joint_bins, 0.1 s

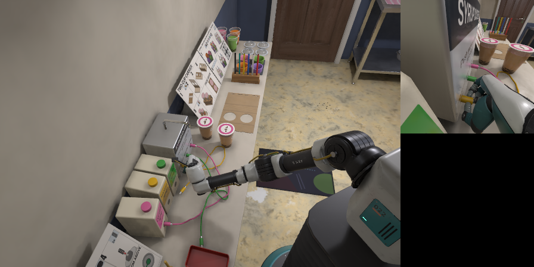R joints 16 34 52 -16 -71 140, 382 -681 38, 38 -36 -85, -69 -72 0, 2, tips 15 35 105, 18 60 107, 6 44 65, -10 42 57, -22 41 52. Torso joints 423. Base. Camera 511 68 1099, -20 -65 -74, -91 40 -10

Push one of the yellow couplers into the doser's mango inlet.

127 128 129 128 128 128 35 128 127 128 128 128 128 128 127 131 128 129 130 127 127 127 128 128 128 128
